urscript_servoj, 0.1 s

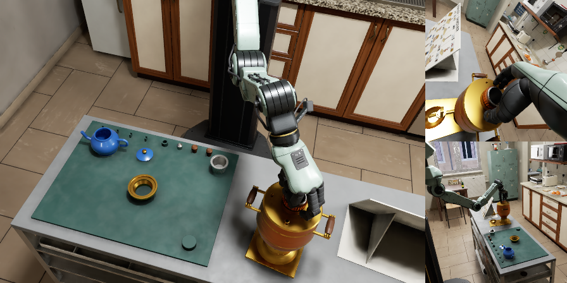R joints -24 49 77 15 -92 -21, 725 357 288, 1 -1 -100, 65 76 0, 74, tips 20 10 149, 31 102 150, 8 102 149, -13 49 79. Torso joints 691. Base. Camera 1274 298 1093, -61 -18 -77, -33 94 4
servoj([-0.4129, 0.8582, 1.3398, 0.2531, -1.6012, -0.3655])
rq_move(92)
set_thumb([0.020, 0.010, 0.149])
set_index([0.031, 0.102, 0.150])
set_middle([0.008, 0.102, 0.149])
set_ring([-0.013, 0.049, 0.079])
set_torso([0.691])
set_base([0.000, 0.000, 0.0000])

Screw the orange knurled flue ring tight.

servoj([-0.3655, 0.9321, 1.1819, 0.4553, -1.6321, -0.6740])
set_thumb([0.019, 0.010, 0.149])
set_base([0.000, 0.000, -0.0003])
